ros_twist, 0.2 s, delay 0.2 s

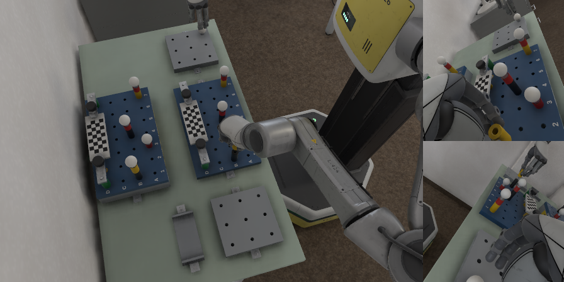R 450 -372 91, 0 1 -100, 9 100 1, 41, tips 14 22 135, 26 79 136, 6 79 136, -11 44 71. L 480 134 113, 0 1 -100, -42 91 1, 13, tips 16 -35 135, 26 -66 135, 7 -61 135, -11 -45 63. Base. Camera 656 526 946, -12 -44 -89, -96 26 0

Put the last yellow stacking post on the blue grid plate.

right_twist: {linear: {x: -0.003, y: 0.004, z: -0.002}, angular: {x: 0.00, y: 0.00, z: 0.00}}
right_gripper: {position: 0.040}
right_thumb: {thumb_x: 0.000, thumb_y: 0.000, thumb_z: 0.000}
right_index: {index_x: 0.000, index_y: 0.000, index_z: 0.000}
right_middle: {middle_x: 0.000, middle_y: 0.000, middle_z: 0.000}
right_ring: {ring_x: 0.000, ring_y: 0.000, ring_z: 0.000}
left_twist: {linear: {x: 0.000, y: 0.000, z: 0.000}, angular: {x: 0.00, y: 0.00, z: 0.00}}
left_gripper: {position: 0.000}
left_thumb: {thumb_x: 0.000, thumb_y: 0.000, thumb_z: 0.000}
left_index: {index_x: 0.000, index_y: 0.000, index_z: 0.000}
left_middle: {middle_x: 0.000, middle_y: 0.000, middle_z: 0.000}
left_ring: {ring_x: 0.000, ring_y: 0.000, ring_z: 0.000}
cmd_vel: {linear: {x: 0.000, y: 0.000}, angular: {z: 0.00}}
